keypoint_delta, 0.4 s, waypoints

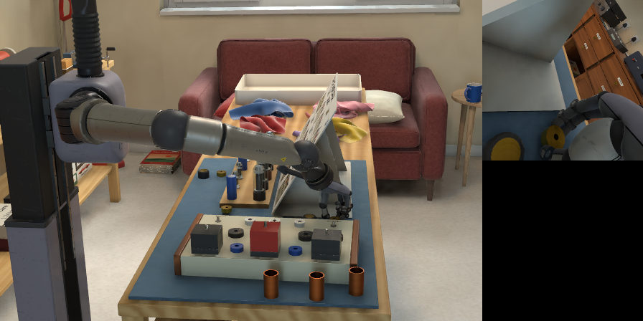R 197 695 1646, 0 100 0, 84 0 54, 20, tips 13 24 104, 20 57 105, 5 57 104, -9 34 54. Base. Camera 718, -1 31 95, 100 3 0

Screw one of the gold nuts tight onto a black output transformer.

R499467499514501510487500494t501512497i499494499m500494498r500500497 B500500500
